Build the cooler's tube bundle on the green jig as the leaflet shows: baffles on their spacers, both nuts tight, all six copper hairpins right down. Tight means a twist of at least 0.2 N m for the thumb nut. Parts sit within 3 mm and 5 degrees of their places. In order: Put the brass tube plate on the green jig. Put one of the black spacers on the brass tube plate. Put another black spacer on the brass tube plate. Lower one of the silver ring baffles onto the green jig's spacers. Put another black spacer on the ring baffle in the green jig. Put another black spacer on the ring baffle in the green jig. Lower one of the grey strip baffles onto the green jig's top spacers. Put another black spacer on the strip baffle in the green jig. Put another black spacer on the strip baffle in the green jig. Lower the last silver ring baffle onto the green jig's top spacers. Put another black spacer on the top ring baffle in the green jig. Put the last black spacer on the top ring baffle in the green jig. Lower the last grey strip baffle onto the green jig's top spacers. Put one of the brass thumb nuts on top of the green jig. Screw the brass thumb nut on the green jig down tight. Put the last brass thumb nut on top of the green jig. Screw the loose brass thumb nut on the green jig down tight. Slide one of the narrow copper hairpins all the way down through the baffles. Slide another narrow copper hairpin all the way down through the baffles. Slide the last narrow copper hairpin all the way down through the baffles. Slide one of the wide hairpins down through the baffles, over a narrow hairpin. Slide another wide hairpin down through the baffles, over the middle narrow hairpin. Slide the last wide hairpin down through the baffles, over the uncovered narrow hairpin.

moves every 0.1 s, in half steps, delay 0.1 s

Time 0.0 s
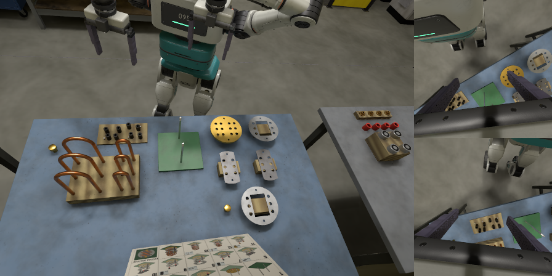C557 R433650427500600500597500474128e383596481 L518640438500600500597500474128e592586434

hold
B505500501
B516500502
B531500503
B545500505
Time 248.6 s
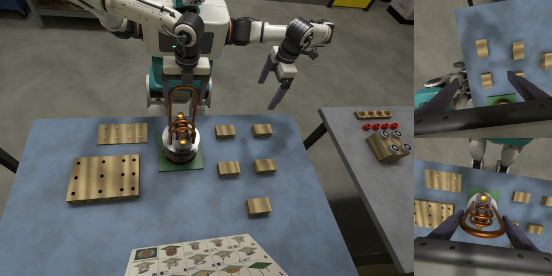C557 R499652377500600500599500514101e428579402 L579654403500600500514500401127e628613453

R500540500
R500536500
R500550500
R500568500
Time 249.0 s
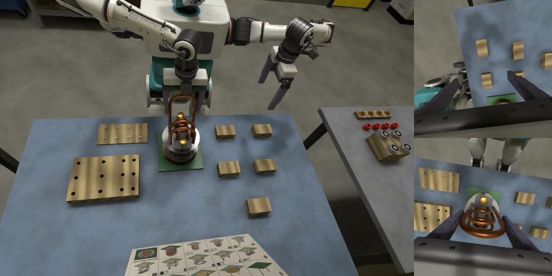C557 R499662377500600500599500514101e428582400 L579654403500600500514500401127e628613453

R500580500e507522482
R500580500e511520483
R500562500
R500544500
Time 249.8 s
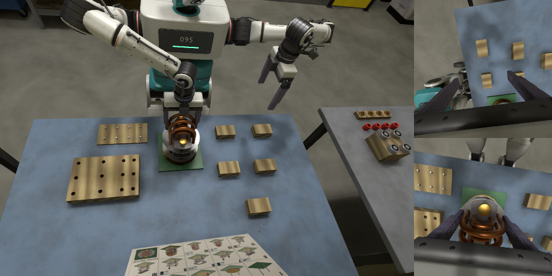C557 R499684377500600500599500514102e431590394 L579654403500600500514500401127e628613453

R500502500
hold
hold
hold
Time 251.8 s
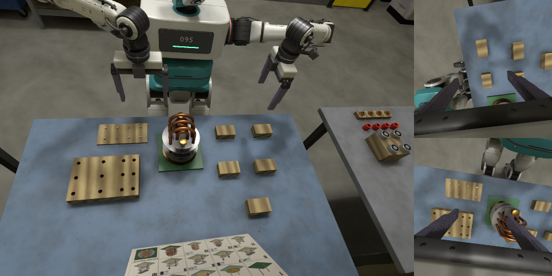C557 R459651382501600499599499514128e391585415 L579654403500600500514500401127e628613453

R379504515e410552556
R381506515
R387508514
R407510511
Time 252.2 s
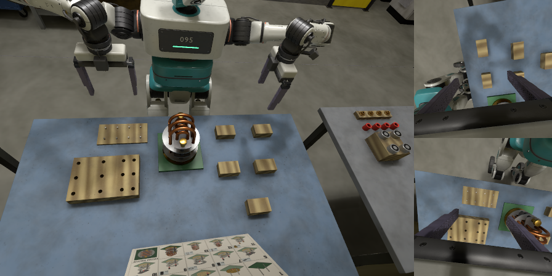C557 R433652386501600499599499514128e372599428 L579654403500600500514500401127e628613453

R433508507
R464504503
hold
hold
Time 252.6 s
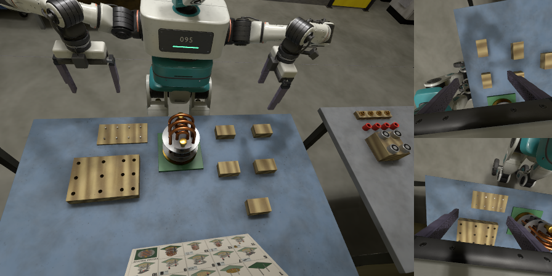C557 R424653387501600500599499514128e367606432 L579654403500600500514500401127e628613453

hold
hold
hold
hold
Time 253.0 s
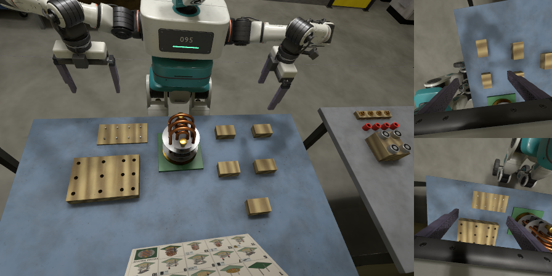C557 R424653387500600500599500514128e367605432 L579654403500600500514500401127e628613453

hold
hold
hold
hold
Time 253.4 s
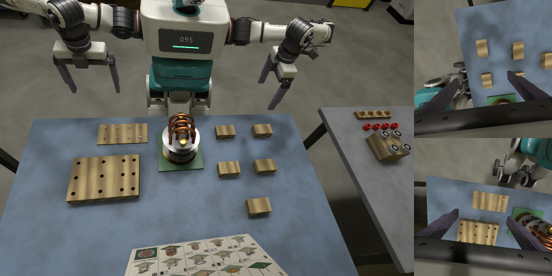C557 R424653387500600500599500514128e367605432 L579654403500600500514500401127e628613453

hold
hold
hold
hold
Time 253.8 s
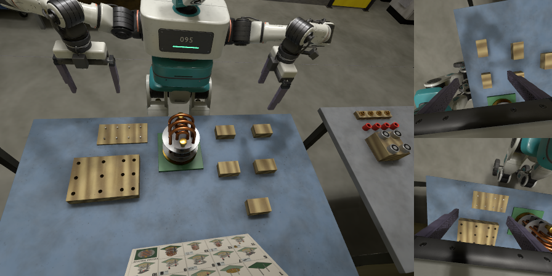C557 R424653387500600500599500514128e367605432 L579654403500600500514500401127e628613453

done
